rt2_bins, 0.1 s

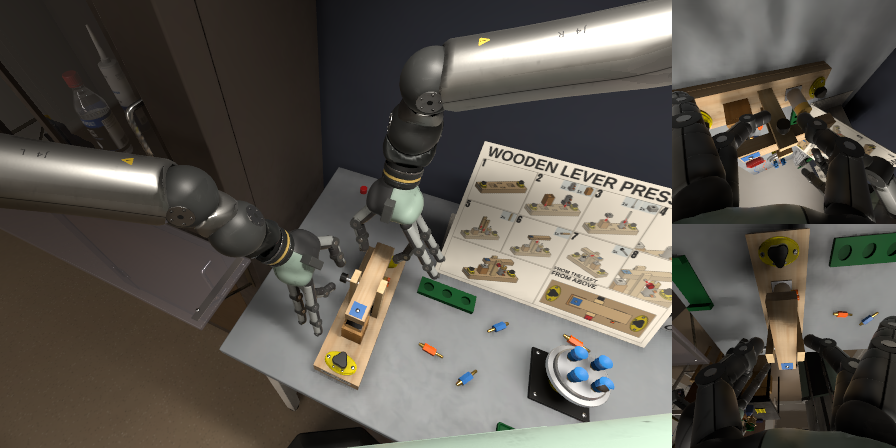R 455 -121 162, -24 14 -96, -49 -87 0, 46, tips 0 -33 145, 23 102 130, 0 31 146, -23 100 132. L 435 -30 123, 11 -57 -82, 79 -45 42, 30, tips 0 25 145, 23 -99 132, 0 -23 147, -23 -103 129. Base. Camera 131 -7 666, 61 -6 -79, -9 -100 0

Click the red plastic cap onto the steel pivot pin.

0 141 127 128 126 120 131 159 128 128 128 128 128 128 128 128 128 128 128 128 129 129 128 128 128 128 195 128 128 128 128 129 129 128 128 128 128 128 128 128 128 128
